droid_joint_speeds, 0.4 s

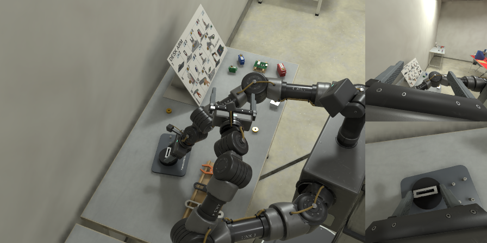R joints 88 -10 -109 56 -50 -18 -43, 692 91 48, 54 18 -82, 32 -95 0, 67. L joints 102 50 -32 131 -57 7 -55, 404 120 604, 42 -91 -7, -90 -40 -15, 110. Torso joints 691. Base. Camera 33 987 1657, 34 -52 -78, -86 -51 -3

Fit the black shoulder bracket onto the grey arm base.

[0.13, 0.06, 0.20, 0.22, -0.45, 0.00, 0.41, 0.39, -0.01, 0.01, 0.00, 0.00, 0.00, 0.00, -0.01, 0.00, 0.000, 0.000, 0.000, 0.000]
